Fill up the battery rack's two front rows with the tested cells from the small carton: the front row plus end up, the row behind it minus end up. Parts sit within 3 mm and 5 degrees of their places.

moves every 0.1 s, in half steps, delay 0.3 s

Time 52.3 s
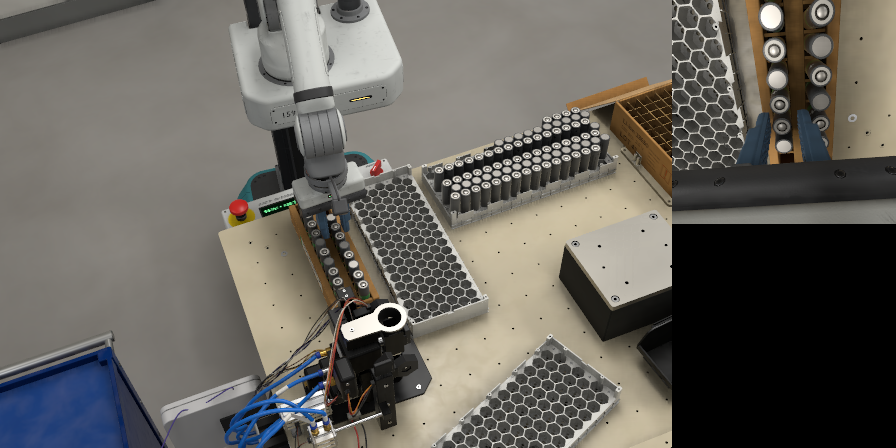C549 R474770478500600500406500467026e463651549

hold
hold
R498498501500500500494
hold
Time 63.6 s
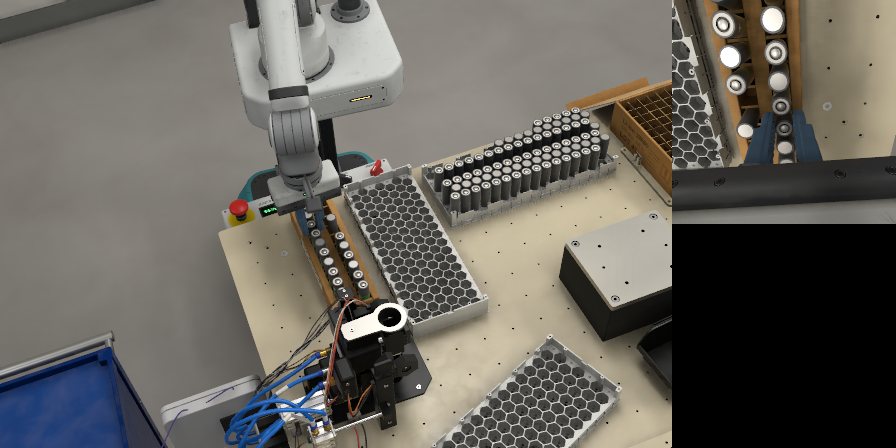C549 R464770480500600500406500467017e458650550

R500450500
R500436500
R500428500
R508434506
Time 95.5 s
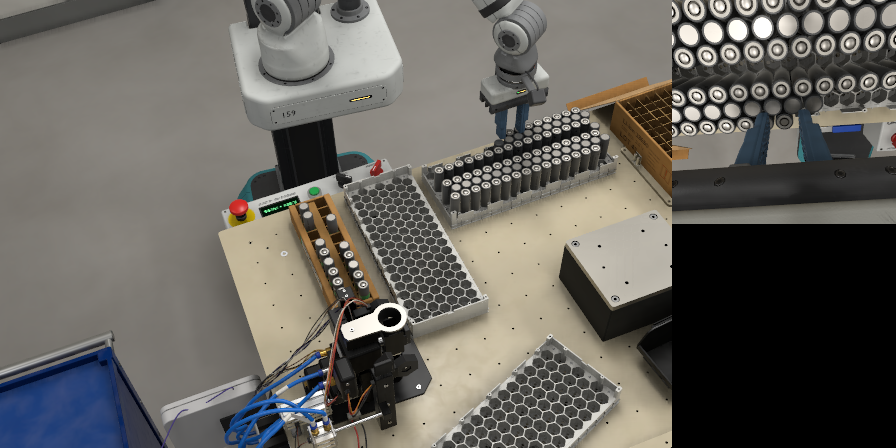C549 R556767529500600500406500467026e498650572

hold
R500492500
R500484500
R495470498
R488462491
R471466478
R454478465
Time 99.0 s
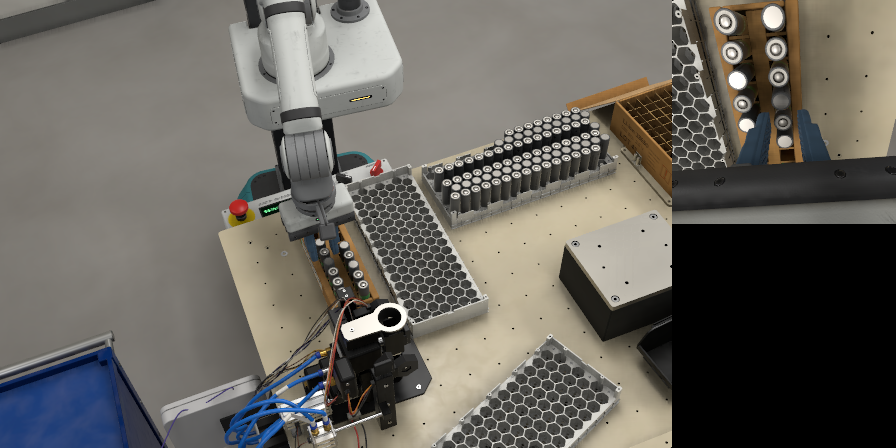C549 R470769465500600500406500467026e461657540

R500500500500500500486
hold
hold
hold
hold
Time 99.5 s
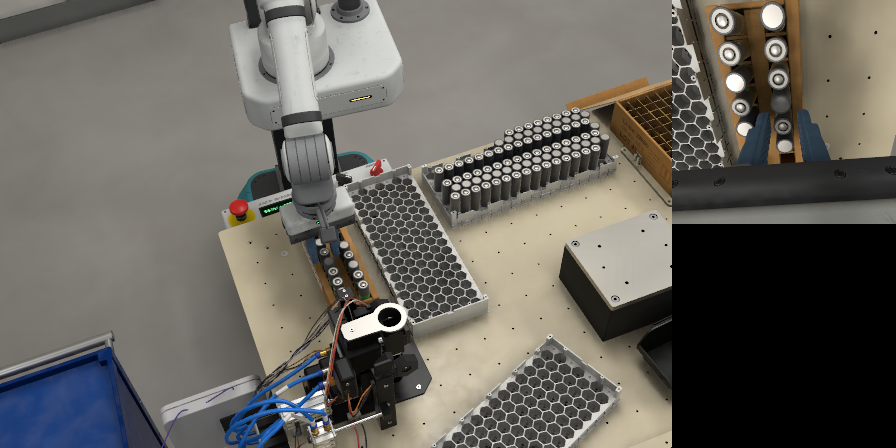C549 R470770465500600500406500467026e461657540

hold
R500498500500500500494
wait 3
R500492500
R500482500
R500466500
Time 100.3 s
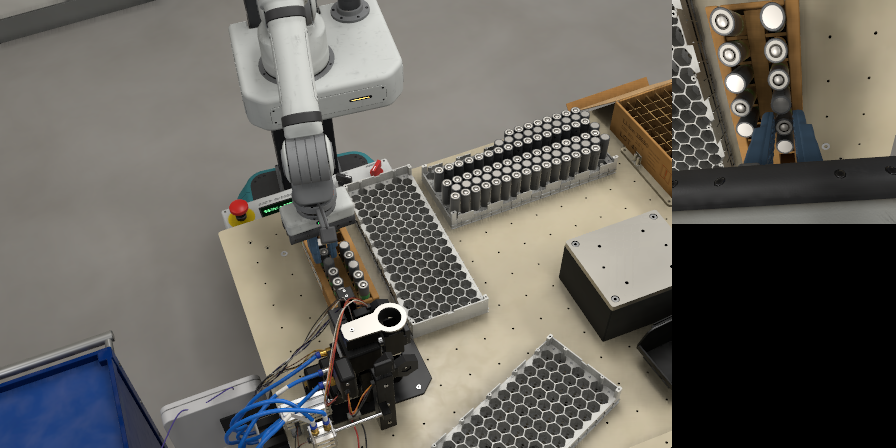C549 R470770465500600500406500467017e461657540

R500452500
R501438502
R503430501
R506434506
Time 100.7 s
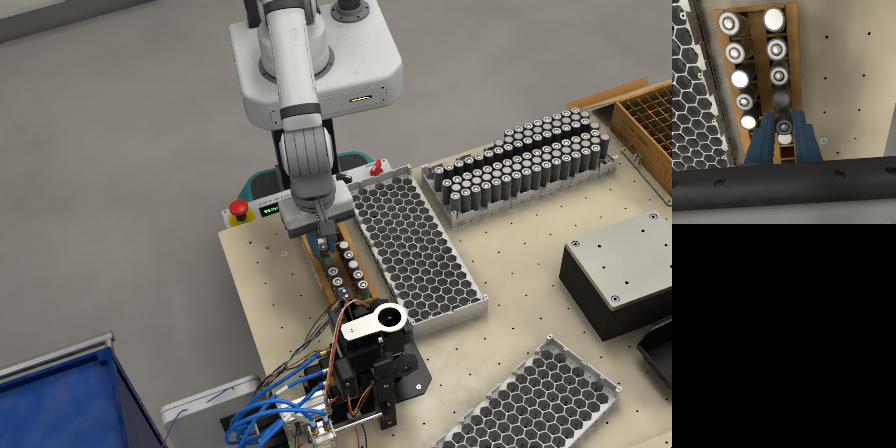C549 R470763465500600500406500467017e461655543

R514444510
R532458525
R548472540
R563486554
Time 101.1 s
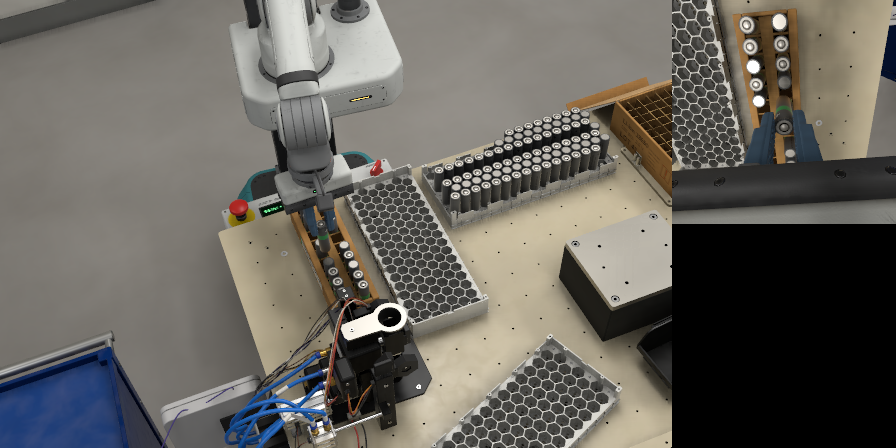C549 R471750466500600500406500467017e460650549

R574494559
R579498561
R581498563
R584498564
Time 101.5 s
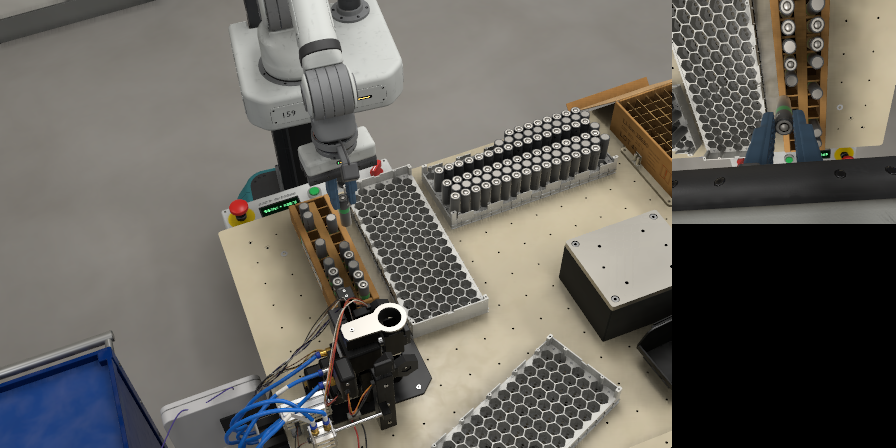C549 R484746476500600500406500467017e465646558

R586496563
R586498563
R584500564
R581500563
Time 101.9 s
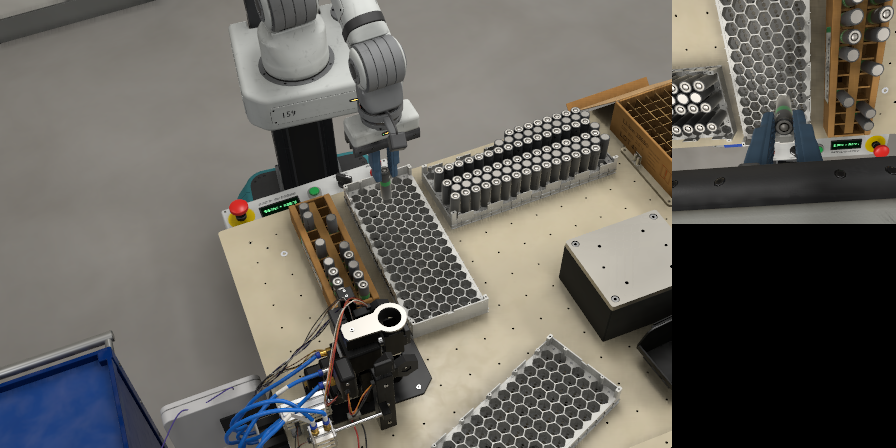C549 R502746490499600500406499467017e470643566

R578498564
R578498564
R579500563
R578502559
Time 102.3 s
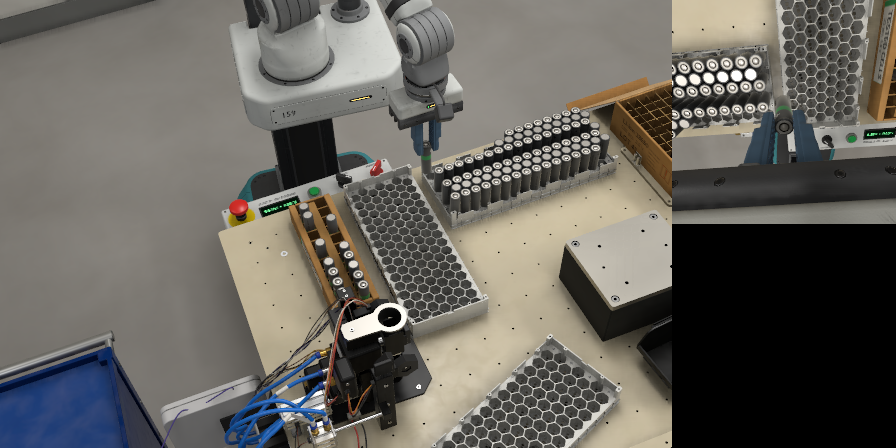C549 R519745504499600500406499467017e475642572

R574502554
R567500551
R561502546
R553510543
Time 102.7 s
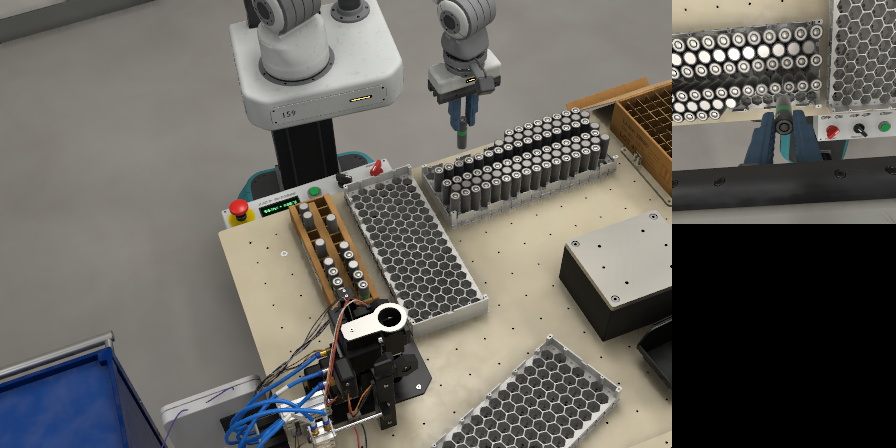C549 R534746515499600500406499467017e479642575

R547520537
R535534526
R522544515
R508546506
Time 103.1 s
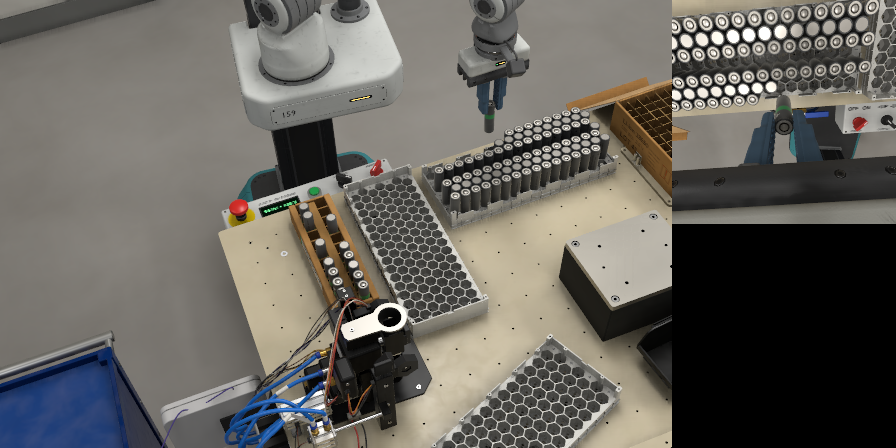C549 R548748526500600500406500467017e486643577

R501544502
R499536498
R500530500
R502524499
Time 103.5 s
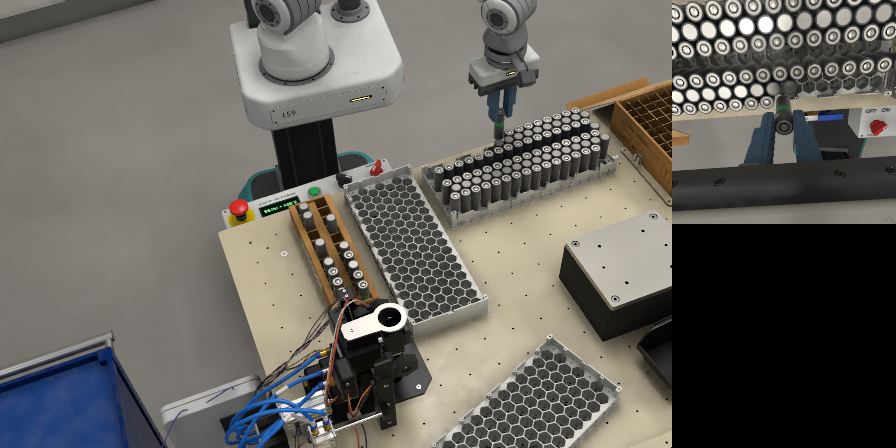C549 R551758528500600500406500467017e491646575

R502518499
R501512497
R502506499
R500502500
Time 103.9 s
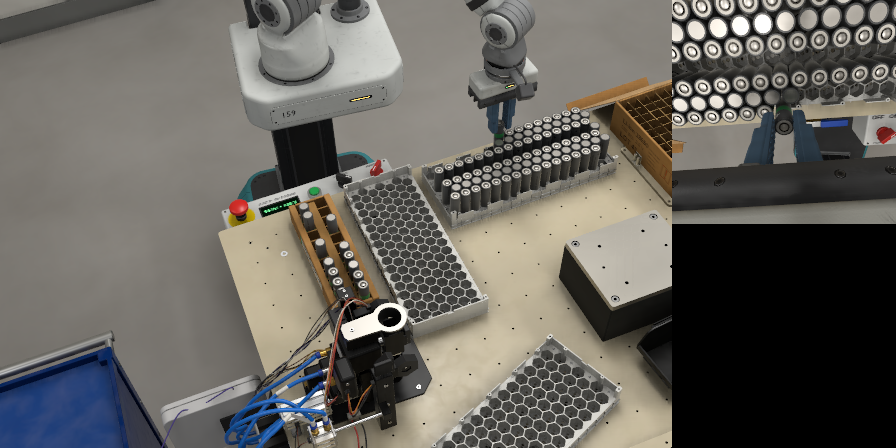C549 R551763528500600500406500467017e493647573

R500500500
hold
hold
hold
R500500500
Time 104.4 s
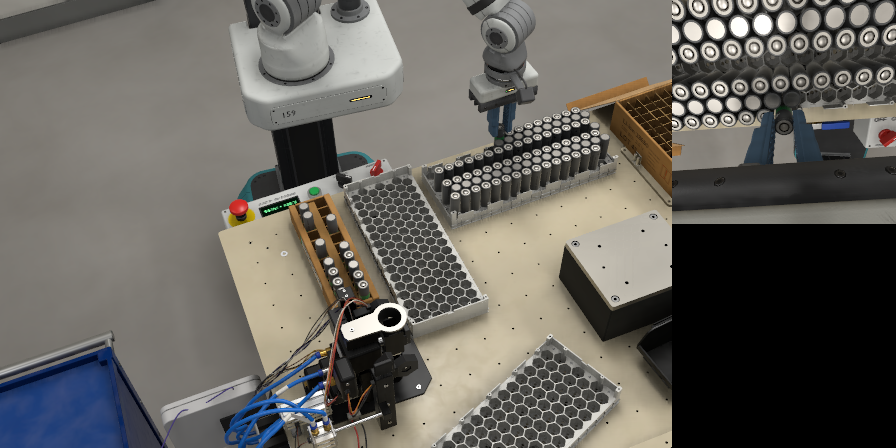C549 R551764528500600500406500467017e494648573

R499502498
R499506498
R499506498
R500506500
R500506500
R500506500
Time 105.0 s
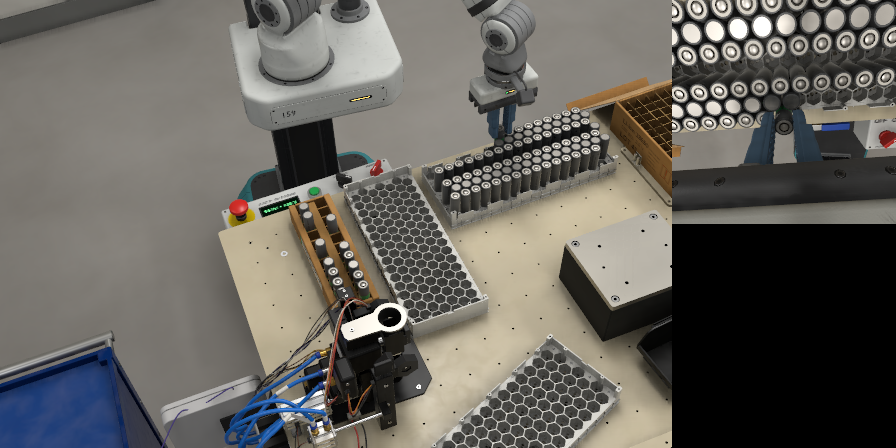C549 R551765527500600500406500467017e494648572

R500504500
hold
hold
hold
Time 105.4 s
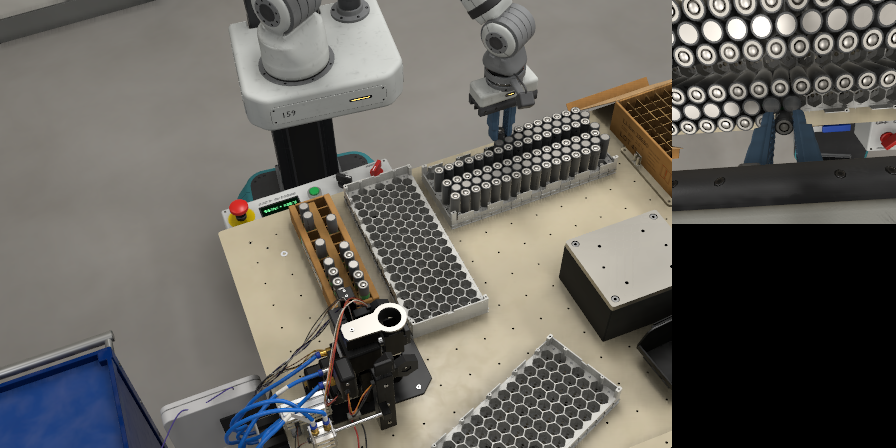C549 R551767527500600500406500467017e495649572

R500500500500500500514
R500500500500500500509
hold
hold
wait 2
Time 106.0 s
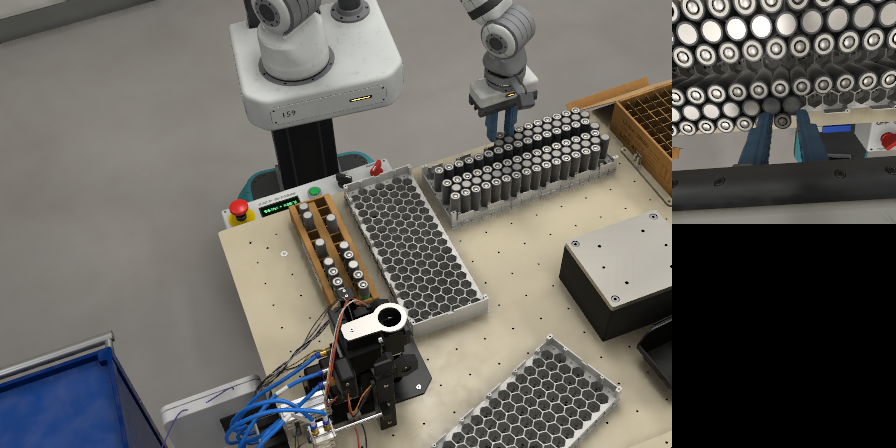C549 R551767527500600500406500467031e495649572

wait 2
R498492501
R498482501
R494470496
R490462489
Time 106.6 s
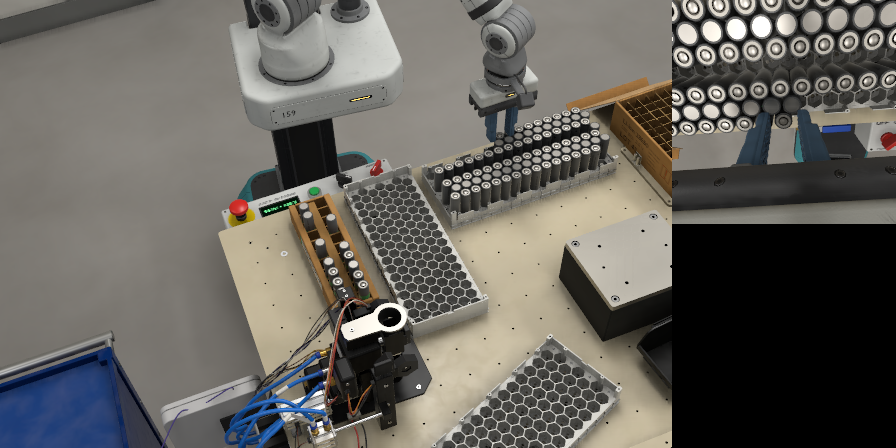C549 R551766527500600500406500467026e495649572

R474466475
R457478462
R441490447
R431498437
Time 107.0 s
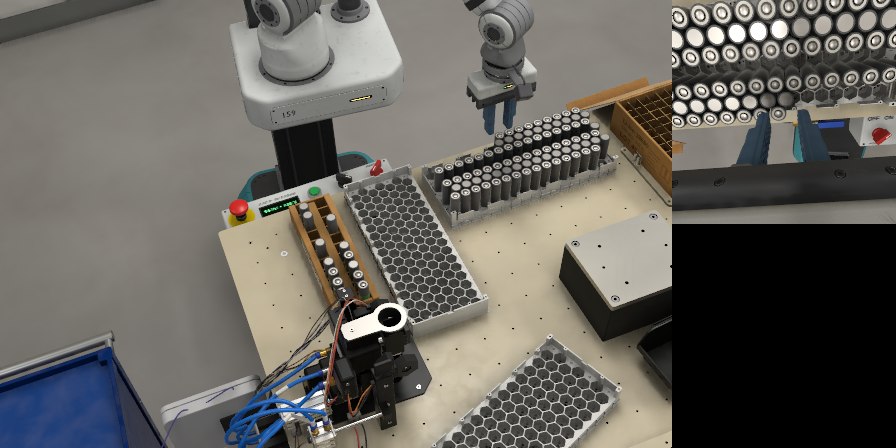C549 R548759525500600500406500467026e490646573

R426502433
R420502430
R420502430
R420502429
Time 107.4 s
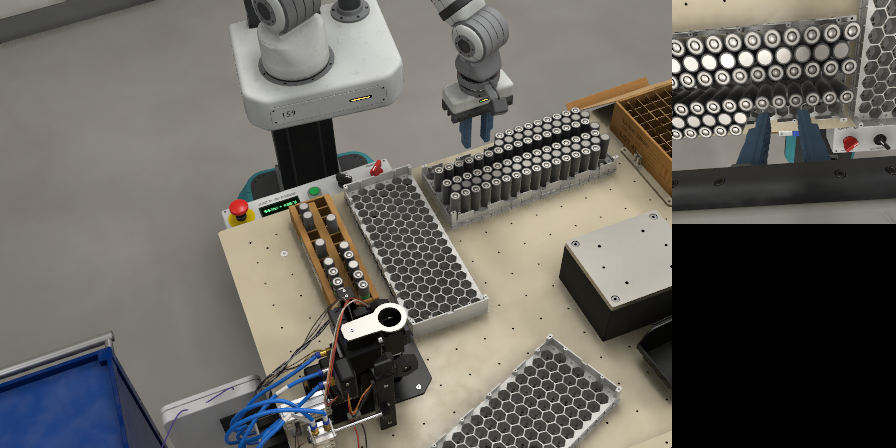C549 R536758514500600500406500467026e486646570

R420500429
R419498427
R419496427
R418496429
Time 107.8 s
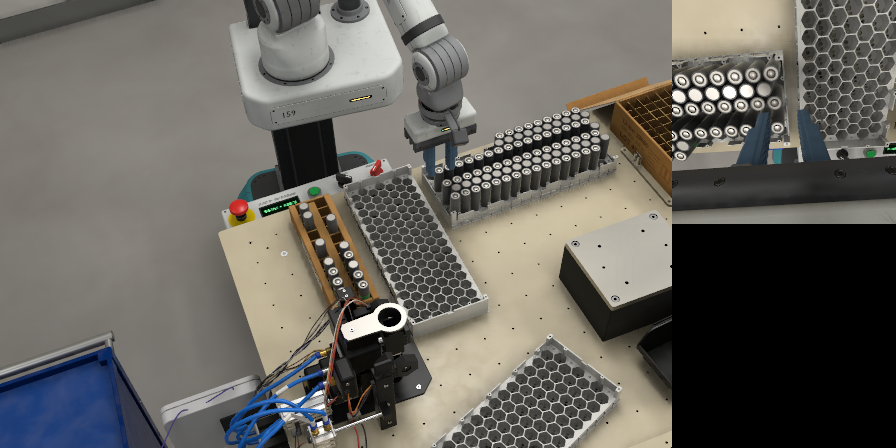C549 R519759498500600501406500467026e480646564

R423496432
R428500434
R432502439
R438502443
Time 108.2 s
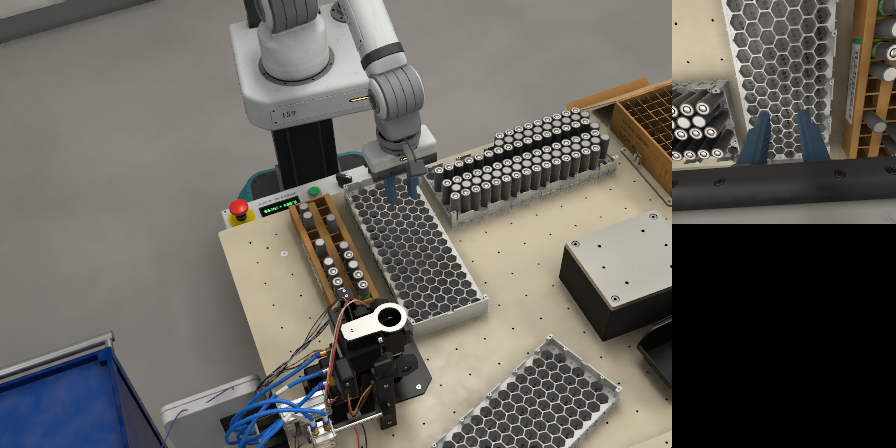C549 R500758481500600501406500467026e472649554

R444504450
R451510456
R461518463
R471526472
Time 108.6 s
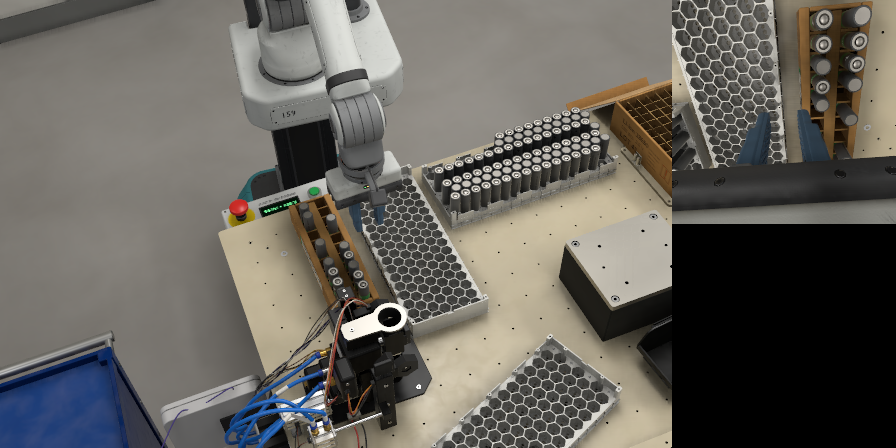C549 R488758470500600500406500467026e468652548

R484532484
R494536496
R499532503
R501524502
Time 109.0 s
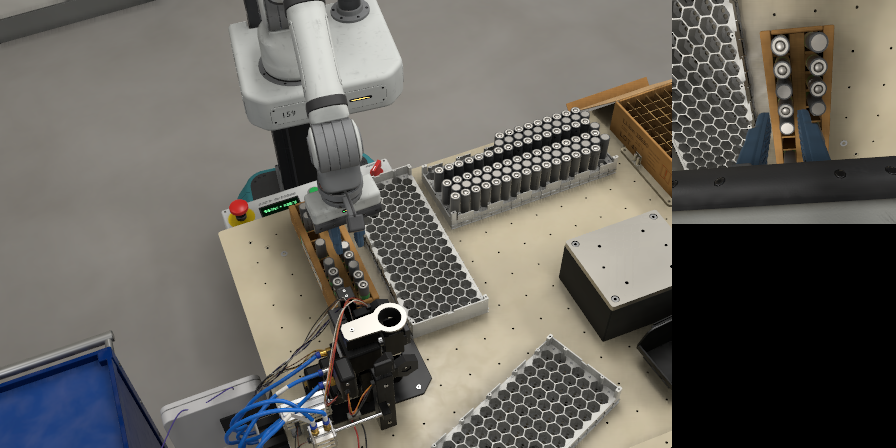C549 R480764462500600500406500467026e465657541

R501514502
R503510501
hold
hold
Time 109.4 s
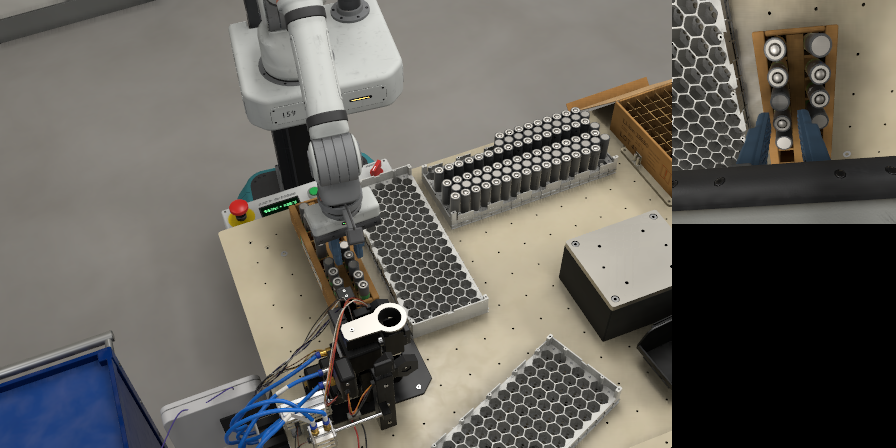C549 R480769462500600500406500467026e466659539

R498498501500500500486
hold
R500500500
hold
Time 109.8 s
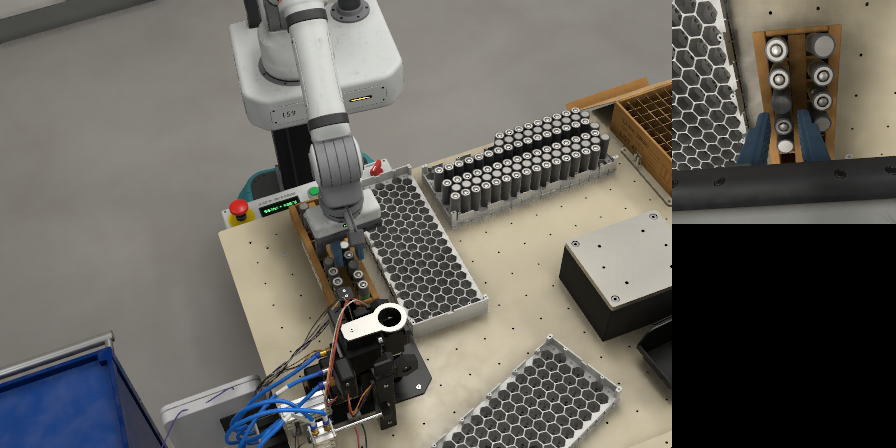C549 R480770463500600500406500467026e466659538

hold
hold
R500492500500500500494
R500484500
R500468500
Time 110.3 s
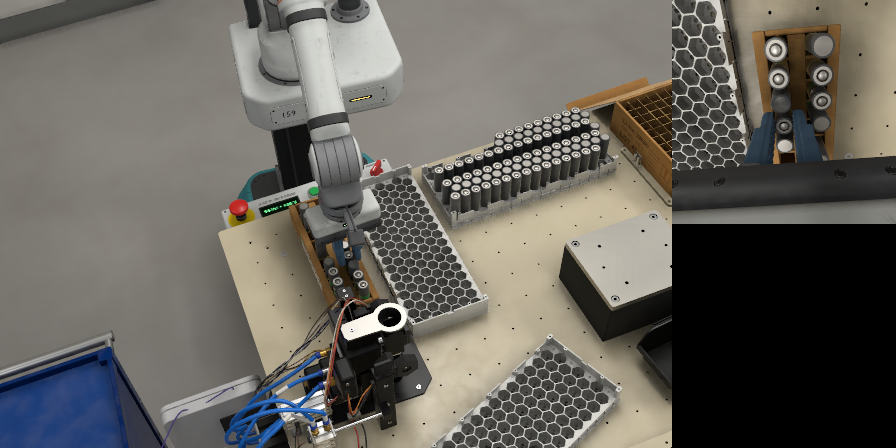C549 R480770463500600500406500467017e466659538

R502452499
R501438502
R501432502
R504434505
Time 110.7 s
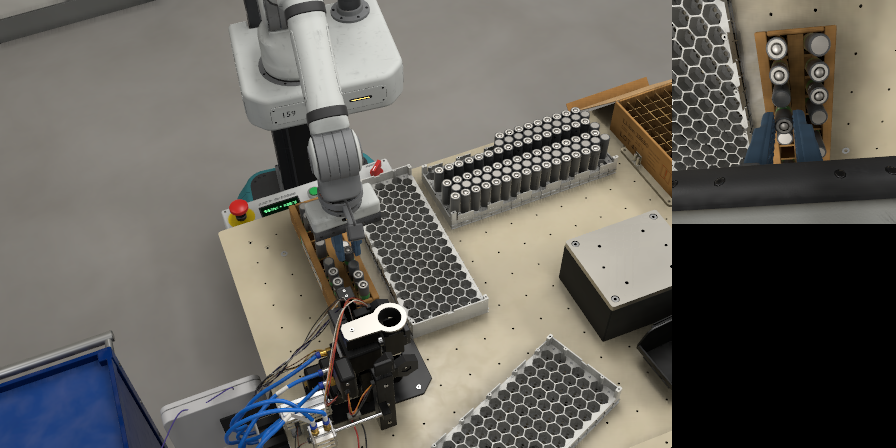C549 R480764462500600500406500467017e465657541

R512442509
R525456523
R541468539
R559480553
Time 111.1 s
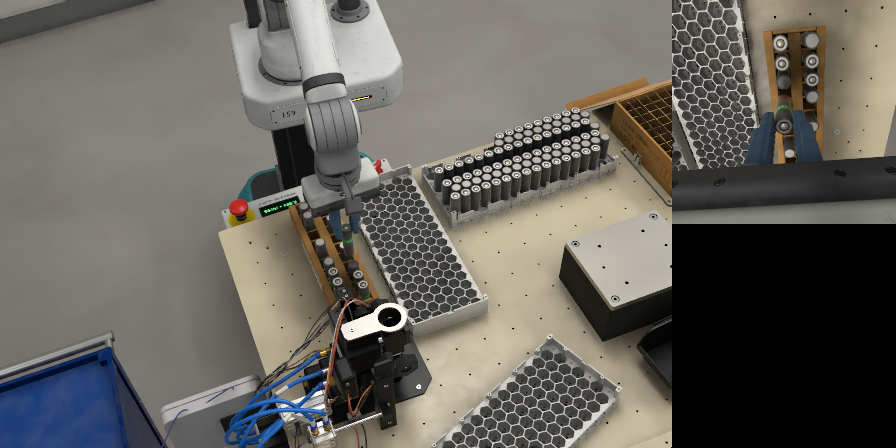C549 R481750464500600500406500467017e465653547

R569490565
R573496570
R572498572
R573498574
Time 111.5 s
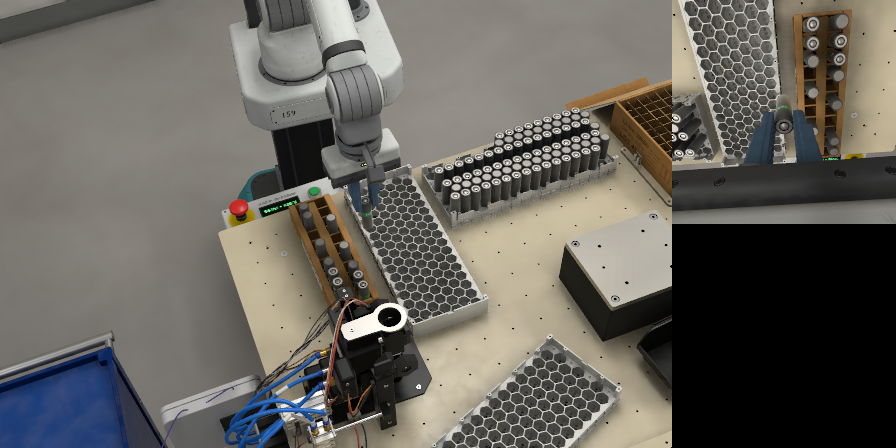C549 R493745474499600500406499467017e468648555

R573498576
R573498574
R571498570
R571498568
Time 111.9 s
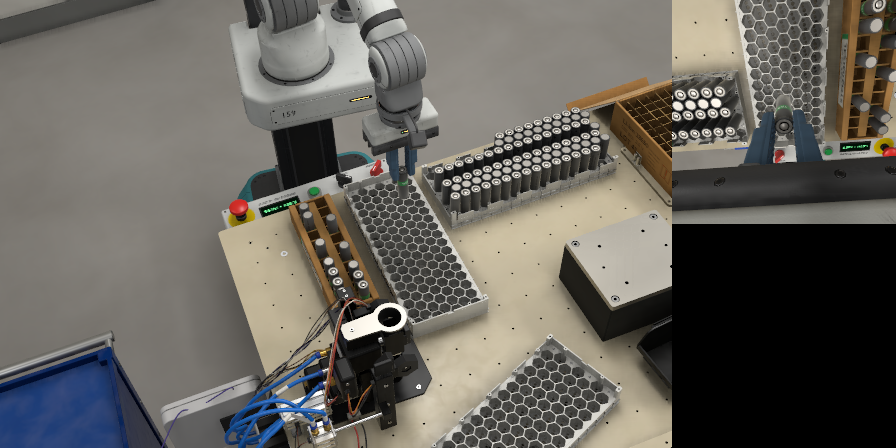C549 R506745488499600500406499467017e471645562

R570500567
R571500562
R567500559
R562500557
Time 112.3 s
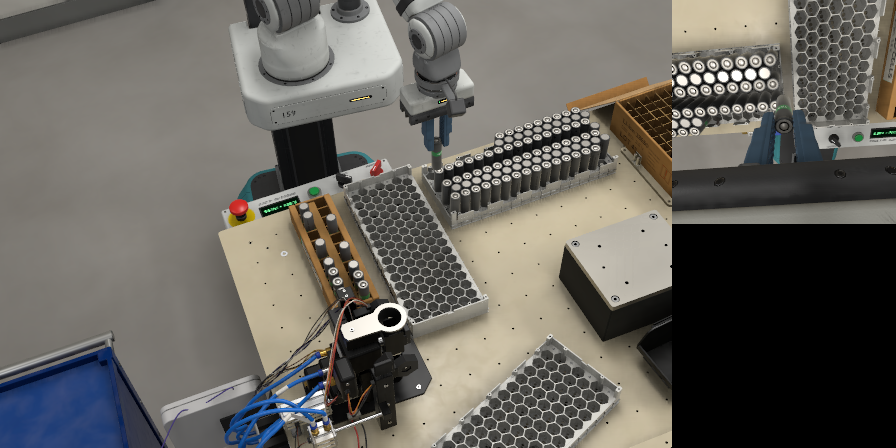C549 R522745504499600500406499467017e475642570

R557500554
R551506550
R546514545
R537524538
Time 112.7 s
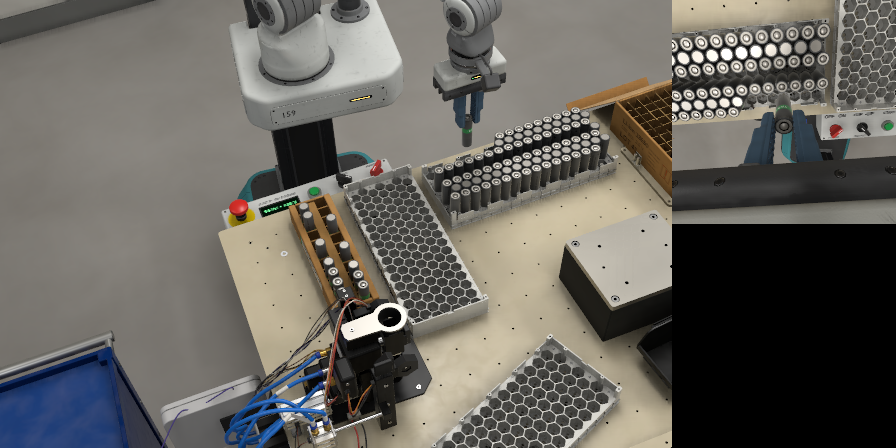C549 R537745518499600500406499467017e481642576

R527532529
R514538516
R505540507
R500536500
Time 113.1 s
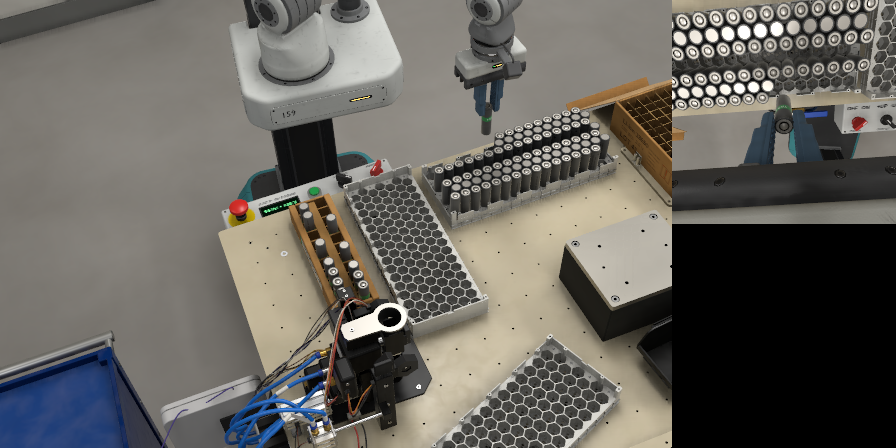C549 R545750526499600500406500467017e485643577

R503530497
R503524497
R502520499
R500514500
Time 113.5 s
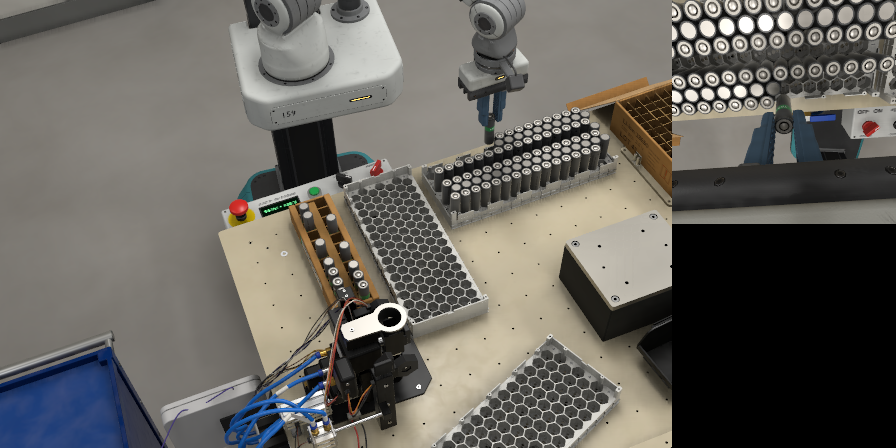C549 R546758527500600500406500467017e489645575

R501508497
hold
R500500500
hold
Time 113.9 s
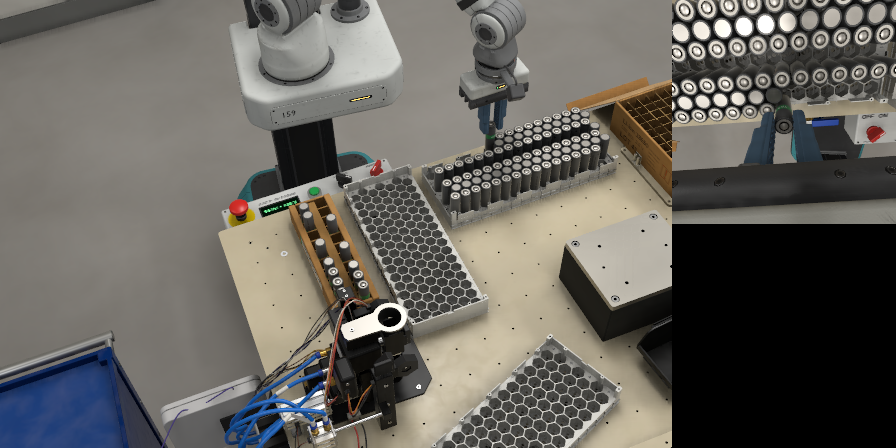C549 R547761526500600500406500467017e490646573

hold
R498500501
R497502499
R497506499
R500508500
R500510500
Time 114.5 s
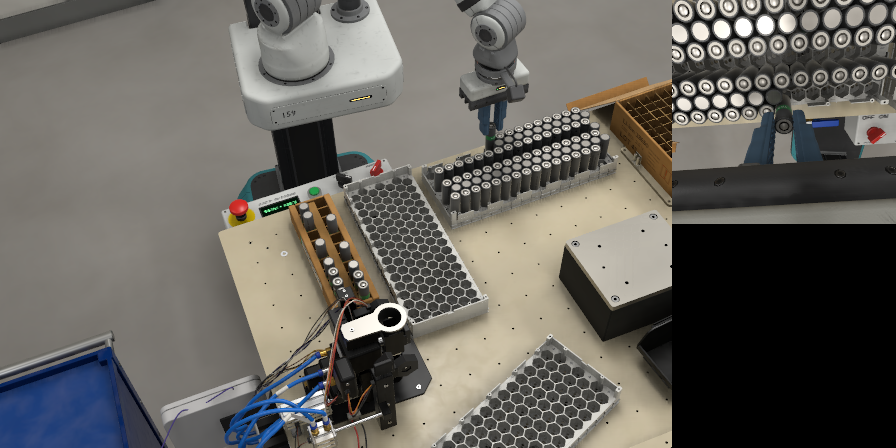C549 R547762526500600500406500467017e490646573

R500512500
R499512498
R500510500
R500508500
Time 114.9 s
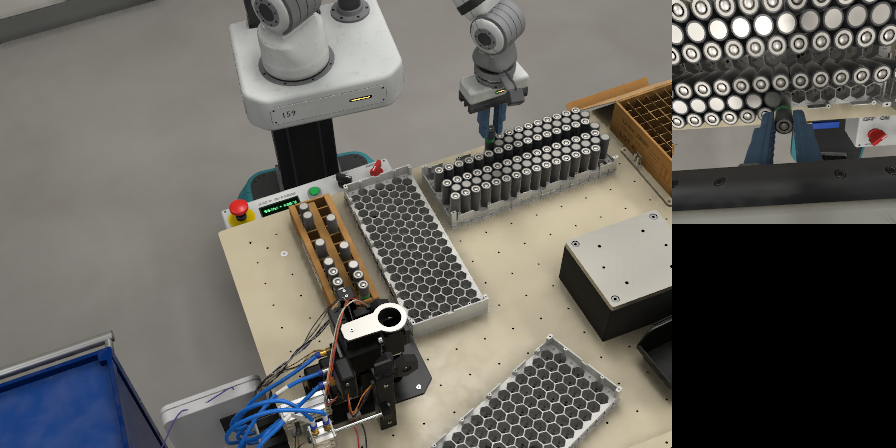C549 R546764526500600500406500467017e491647572

R500506500
R500506500
R498506501
hold
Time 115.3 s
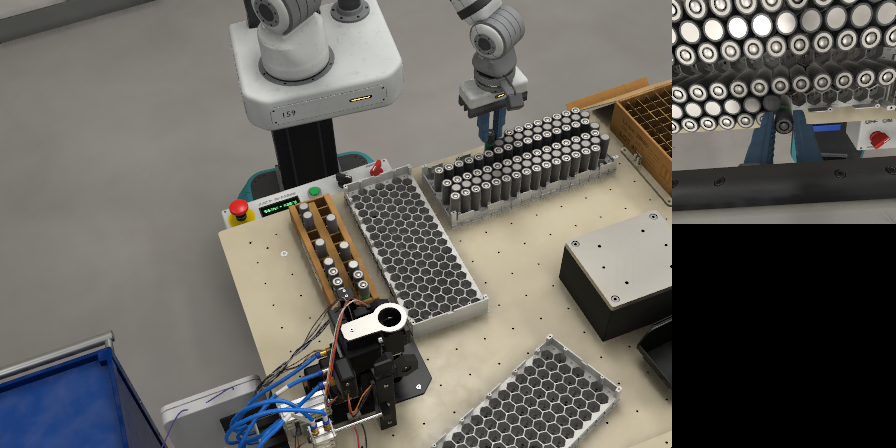C549 R546766526500600500406500467017e492648572

hold
hold
R500500500500500500515
R500500500500500500509
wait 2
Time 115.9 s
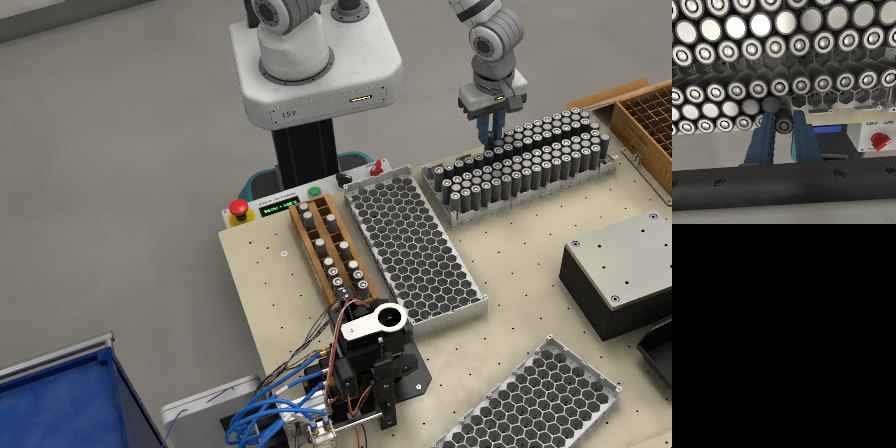C549 R546767526500600500406500467017e492648571

hold
hold
R500492500500500500508
R498484501
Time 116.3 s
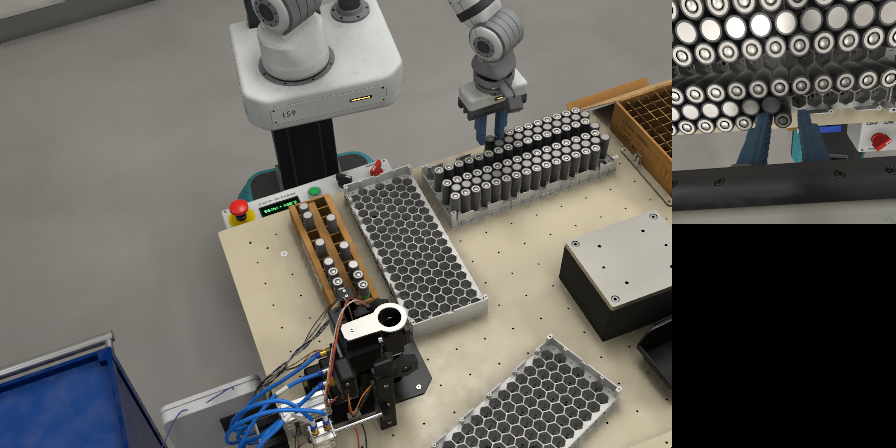C549 R546767526500600500406500467026e492648571

R494470500
R485462495500496500500
R467466484500488500500
R448478474500478500500
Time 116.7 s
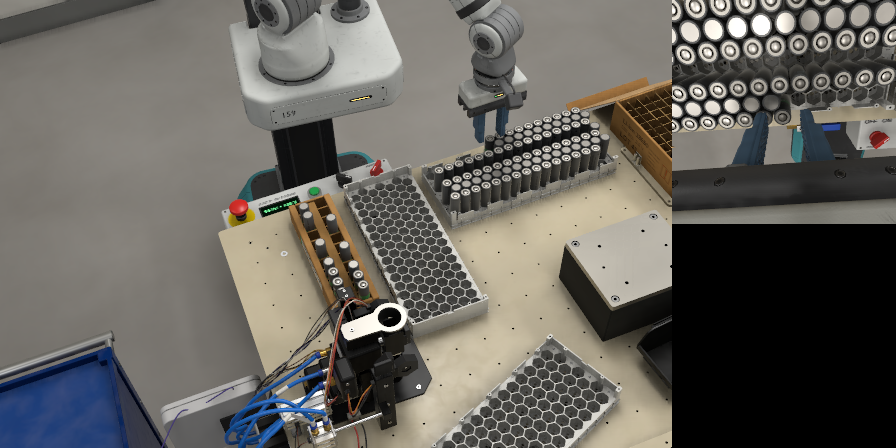C549 R546763526500600500406500467034e490646573

R438490469500472500500
R439496471500468500500
R446498472499466503500
R451500475499466503500
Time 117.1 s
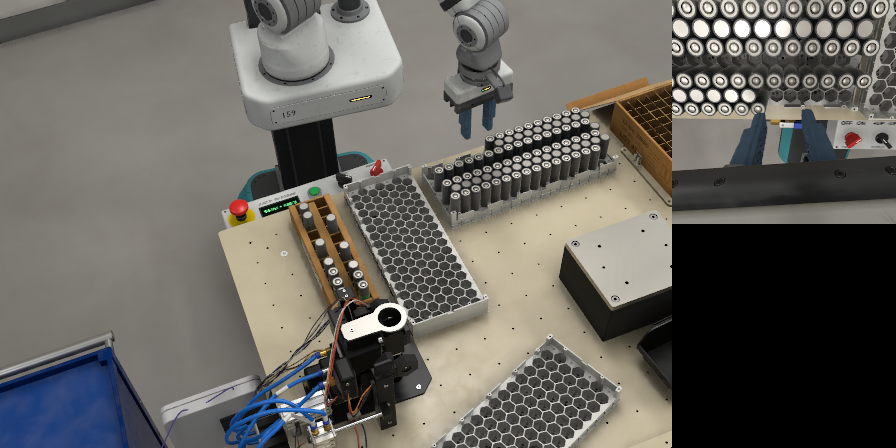C549 R536758521500600500411501453034e484644573

R453500476497466499500
R453500476497466497500
R456498477494466496500
R459498479493468492500
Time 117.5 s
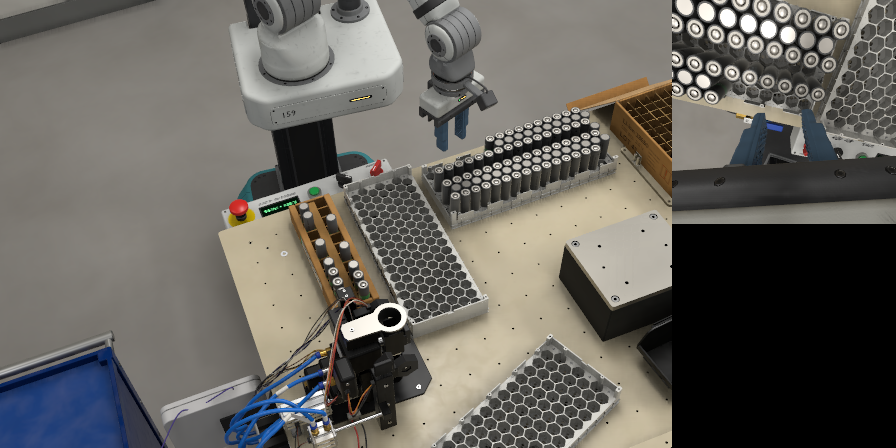C549 R527758516500600500424500435034e480643573

R460500478492468488500
R462500475492470488500
R462500475491472486500
R462498477490474484500
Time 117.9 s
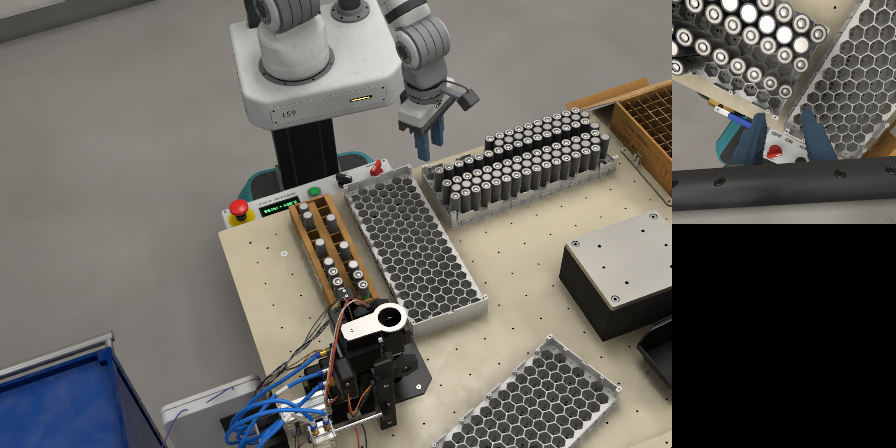C549 R517758511506600496442500418034e474641573

R463498479492478484500
R466498480492480484500
R466498480493484481500
R463496479493488481500
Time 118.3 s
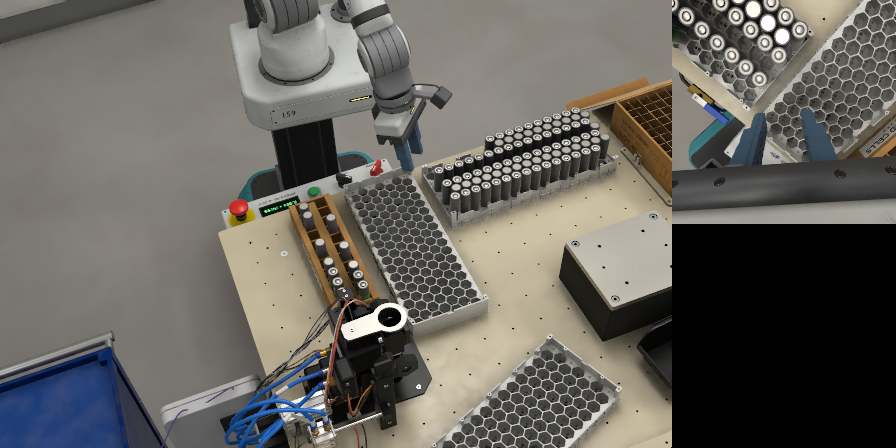C549 R508758505520598492462500408034e467640574

R462498477493492479500
R462498475492496477500
R457496473491498475500
R449496469491498474500
